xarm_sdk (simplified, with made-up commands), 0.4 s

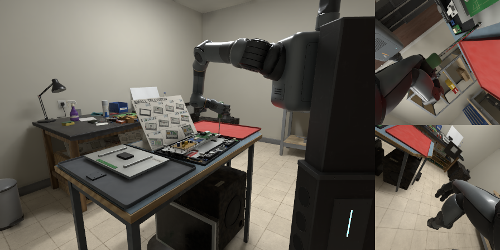R 468 -517 184, 0 0 -100, 84 54 0, 63, tips 16 7 123, 27 86 125, 6 86 125, -16 86 121. L 584 211 178, 55 -82 -15, 83 52 21, 0, tips 23 -35 95, 24 -41 68, 6 -41 67, -13 -39 61. Base. Camera -683 453 370, 98 1 -22, 1 -100 -1
right.set_servo_cartesian([468.3, -516.9, 183.6, 179.9, 0.0, 123.0])
right.set_gripper_position(554)
right.move_thumb(16.5, 7.1, 123.4)
right.move_index(27.1, 86.0, 124.7)
right.move_middle(5.6, 86.2, 124.8)
right.move_ring(-16.1, 86.0, 121.2)
left.set_servo_cartesian([584.4, 210.9, 177.8, 125.5, 74.7, 68.6])
left.set_gripper_position(0)
left.move_thumb(22.6, -35.1, 94.6)
left.move_index(24.5, -40.9, 68.2)
left.move_middle(5.6, -40.5, 66.7)
left.move_ring(-13.1, -38.5, 60.7)
base.move(0.0, 0.0, 0.0)

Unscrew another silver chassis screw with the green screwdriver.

right.set_servo_cartesian([469.6, -516.1, 183.5, 180.0, 0.0, 123.0])
right.set_gripper_position(549)
right.move_thumb(16.7, 7.7, 123.4)
right.move_index(27.3, 85.3, 124.7)
right.move_middle(5.6, 86.8, 124.6)
right.move_ring(-16.3, 86.0, 121.2)
left.set_servo_cartesian([601.5, 225.9, 173.8, 123.9, 75.2, 85.1])
left.move_thumb(22.7, -36.1, 93.7)
left.move_index(24.4, -40.9, 66.2)
left.move_middle(5.6, -41.5, 58.6)
left.move_ring(-13.1, -41.5, 59.7)
base.move(0.0, 0.1, 0.0)
